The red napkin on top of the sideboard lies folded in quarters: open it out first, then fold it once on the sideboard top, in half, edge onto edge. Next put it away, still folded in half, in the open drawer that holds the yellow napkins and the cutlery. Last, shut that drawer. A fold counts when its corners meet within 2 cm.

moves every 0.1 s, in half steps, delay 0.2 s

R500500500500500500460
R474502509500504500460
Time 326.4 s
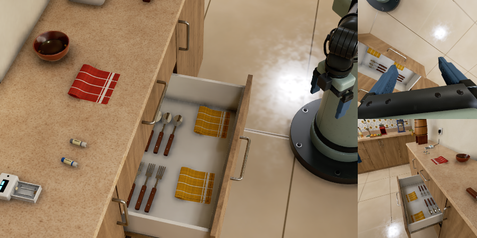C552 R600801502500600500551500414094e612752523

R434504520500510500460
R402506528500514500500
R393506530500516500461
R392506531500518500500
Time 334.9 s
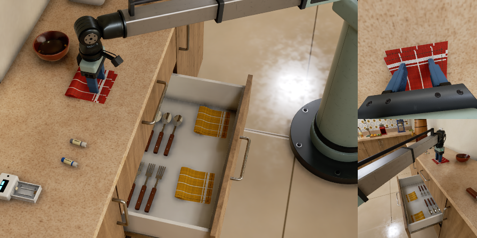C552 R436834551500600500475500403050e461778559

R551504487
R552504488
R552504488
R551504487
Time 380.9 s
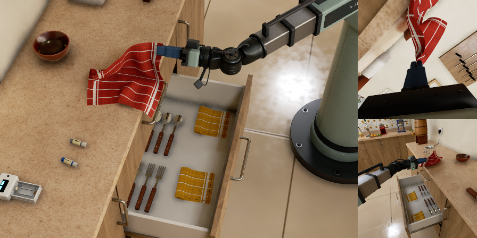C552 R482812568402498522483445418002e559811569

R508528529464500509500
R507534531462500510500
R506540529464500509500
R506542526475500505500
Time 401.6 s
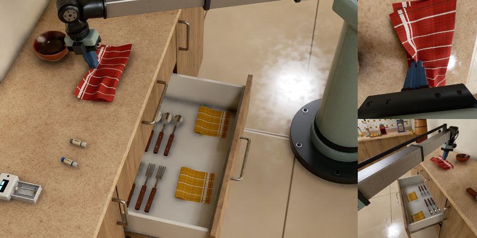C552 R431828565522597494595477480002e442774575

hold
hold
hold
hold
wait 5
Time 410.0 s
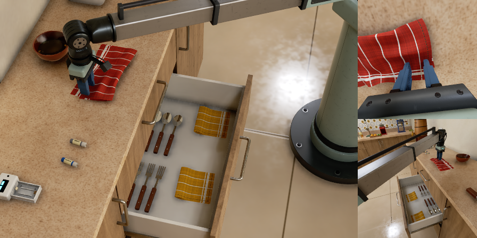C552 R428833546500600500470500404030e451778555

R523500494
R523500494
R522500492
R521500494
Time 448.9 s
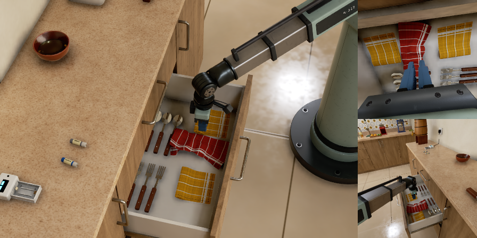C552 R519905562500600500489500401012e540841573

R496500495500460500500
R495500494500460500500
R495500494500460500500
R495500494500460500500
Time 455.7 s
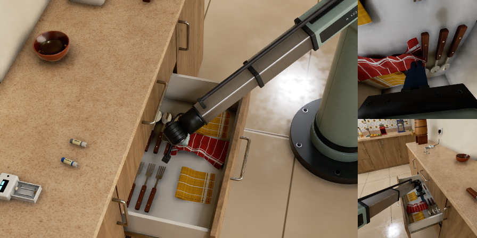C552 R494934569499586552402488518002e515875551

R503522495
R503518495
R502516496
R502510496
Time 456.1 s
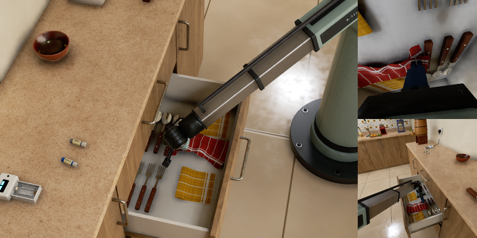C552 R495938568499586552402488518002e515879550

hold
R500494497
R500484497
R505470493
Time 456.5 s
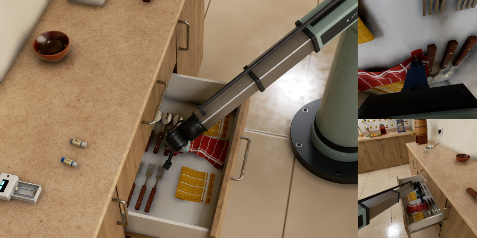C552 R495940567499586552402488518002e515880549

R510462487502500499500
R520458476511498491500
R526460469522496482500
R531460462528494477500
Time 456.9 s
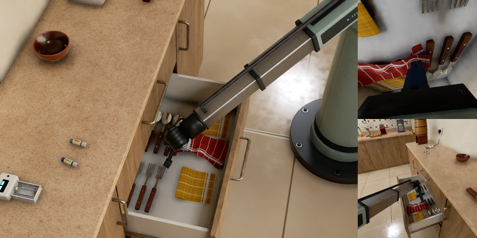C552 R496934565500585552402489518002e516875546

R532464464526494479500
R527472470517496483500
R519480479511498488500
R510490490
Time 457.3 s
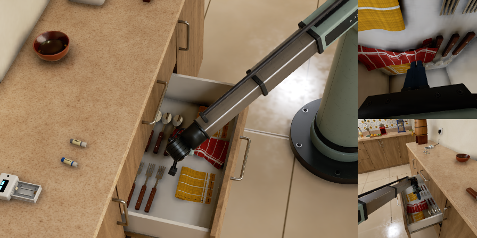C552 R502926558509574566401500513002e517874532

hold
hold
hold
R485506510493502508500
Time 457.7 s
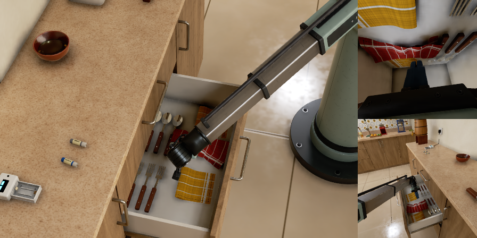C552 R504924556511572569401504513002e517874530

R468512518487504513500
R461514524481504515500
R461514522481504515500
R464514522481504515500
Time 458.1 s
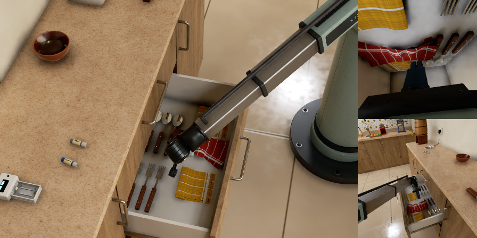C552 R499926559507577563401498515002e514872536

R464514519483502514500
R470510517486502511500
R479506512491502508500
R488504507
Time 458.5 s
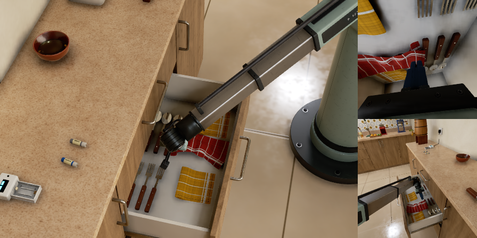C552 R492929563501585553402490518002e512871544

hold
hold
hold
R500510510
R501520520
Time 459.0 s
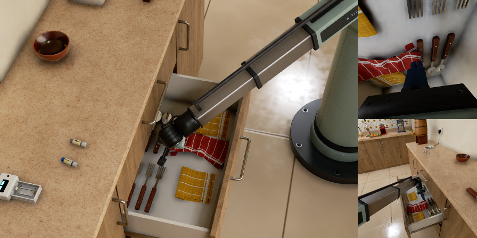C552 R491929564500586552402489518002e511871546

R500524523
R501522517
R502522512
R504518505
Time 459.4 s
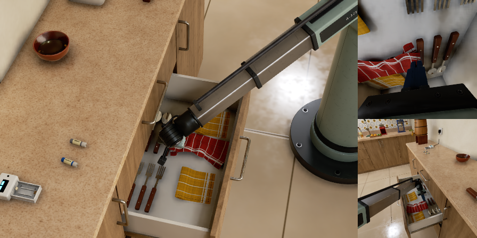C552 R491933568500586552402489518002e511875549

R504514499
R506512495
R507512492
R507510489
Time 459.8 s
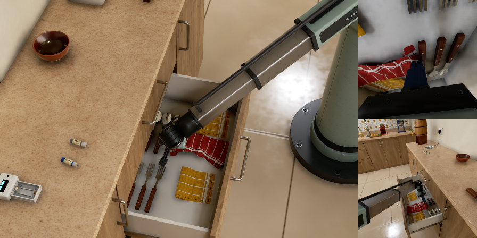C552 R492937568500586552402489518002e512877550

R508510491
R508510491
R507510492
R505510493
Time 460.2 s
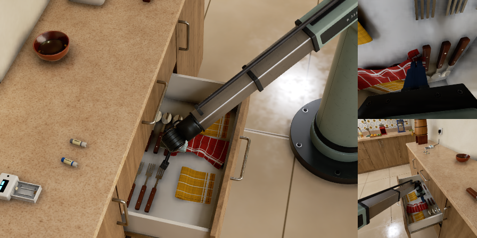C552 R493939566500586552402489518002e513879548

R503508495
R500506497
R499504498
R500502500
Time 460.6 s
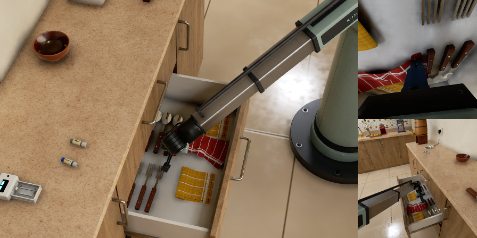C552 R494940565500586552402489518002e514881547

hold
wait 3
R499496498
R500492497
R502488496
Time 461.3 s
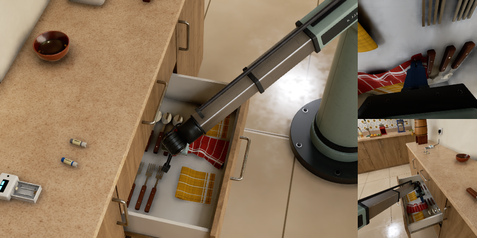C552 R494941565500586552402489518002e514881547

R502486496
R502480496
R503474495
R507468489
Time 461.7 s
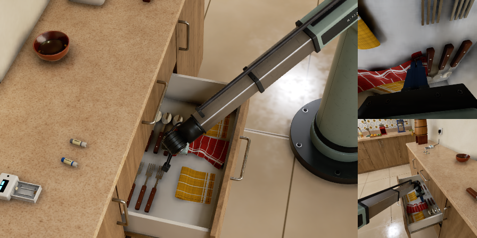C552 R494938564500586552402489518002e514878546

R509462485503498497500
R512458483503496495500
R512460483505496493500
R510470487
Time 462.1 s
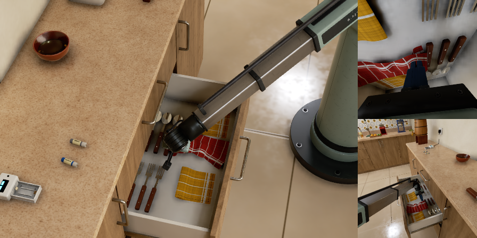C552 R495931562500585553402490517002e515872543

R507480489
hold
hold
hold
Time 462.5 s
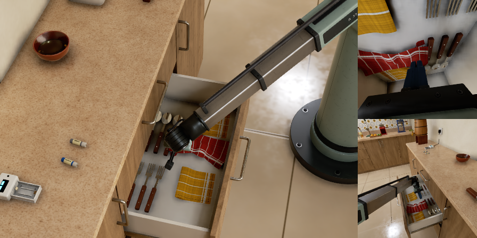C552 R497925559502584554402492516002e516868541

hold
hold
R491518505509494492500
R484538508517488489500
R481548508518486488500
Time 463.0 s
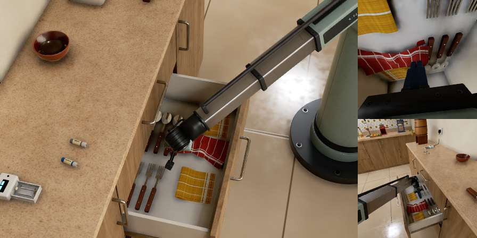C552 R497926560502583556401493514002e515870540

R486540509512488490500
R491538508508492494500
R494532505
R497526503
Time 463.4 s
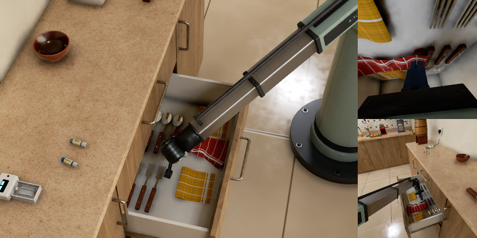C552 R494935561503577564400499506002e511881537

R498522501
R500518500
R500512500
R498508501
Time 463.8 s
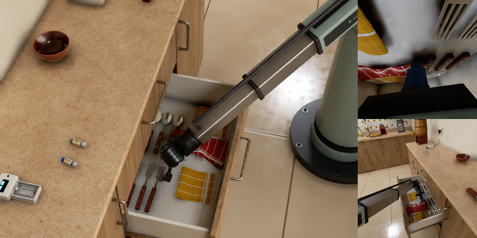C552 R493940562503577564400499505002e511886537

R498504501
R494506502
R493506503
R489506506
R491506508
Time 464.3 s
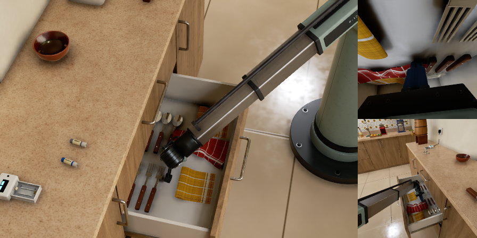C552 R493941562503577564400499506002e510886537

R491506508
R491506508
hold
R495504504
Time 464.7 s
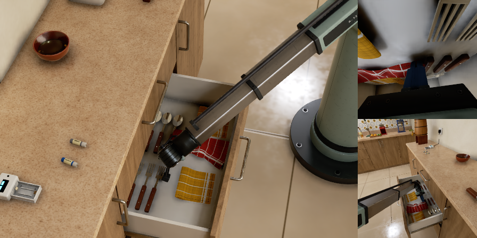C552 R491941563503577564400499506002e509886538

hold
hold
hold
hold
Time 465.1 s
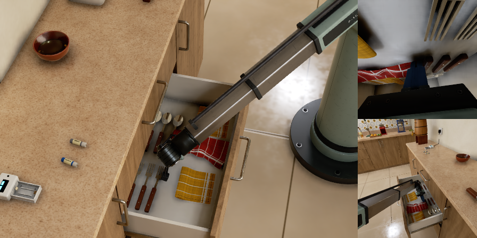C552 R491941564503577564400499506002e508886539

hold
R497500500
R499496498
R499492498
R500486497
R502482496
R503480495
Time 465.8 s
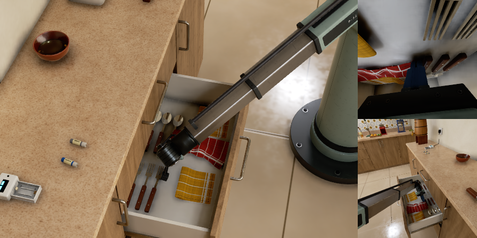C552 R490940563503577564400499506002e508885538

R507478492
R511474491
R518468490497502500500
R524464488495504497500
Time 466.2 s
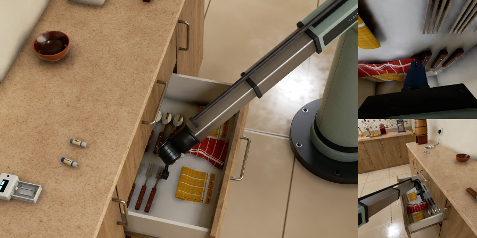C552 R491935562503577564400499506002e509880537

R528464487492504496500
R528470490492504496500
R522478495
R512488496
